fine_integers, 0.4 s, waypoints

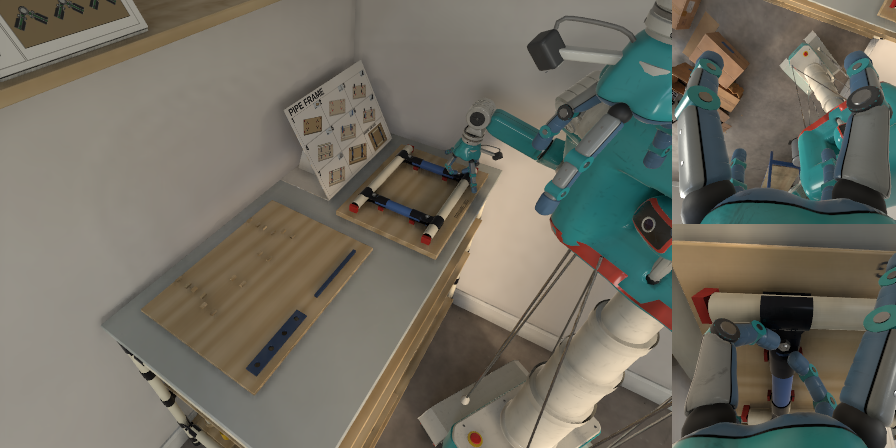R -41 -598 850, 4 -6 -100, 97 -23 5, 15, tips 0 -14 111, 96 0 109, 0 15 111, -96 0 109. L 417 -18 1390, 0 0 -100, 0 -100 0, 126, tips 0 73 123, 73 0 123, 0 -73 123, -73 0 123. Base. Camera 770 129 1616, -33 -64 -70, -89 45 0
-4115,-59756,84971,24073,19075,-157,1540,0,-1430,11134,9574,0,10894,0,1451,11083,-9585,0,10878,41726,-1765,139038,-31399,2,60,12610,0,7271,12312,7280,0,12308,0,-7279,12309,-7280,0,12308,0,0,0

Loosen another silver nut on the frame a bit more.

-4089,-59708,84852,25661,16860,7,1322,0,-1164,11132,9675,0,10793,0,1219,11141,-9569,0,10922,41677,-1762,139052,-31400,4,70,12610,0,7273,12311,7281,0,12307,0,-7280,12308,-7280,0,12308,5,-13,-3
